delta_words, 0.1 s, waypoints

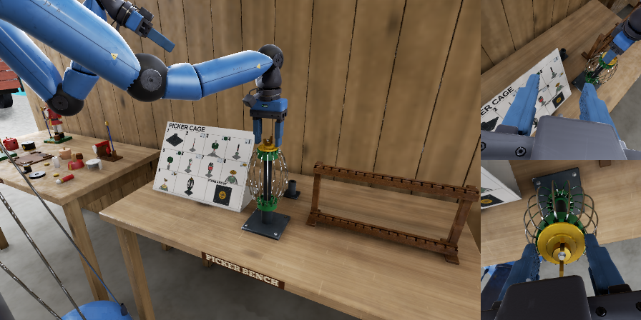R 75 258 738, 0 100 0, 87 0 -49, 54. L -219 -6 886, 78 61 14, 18 0 -98, 49. Base. Camera 1309, -1 40 92, 100 3 0

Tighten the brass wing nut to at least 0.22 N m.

R right 0 ccw 11 L right 0 B500500500
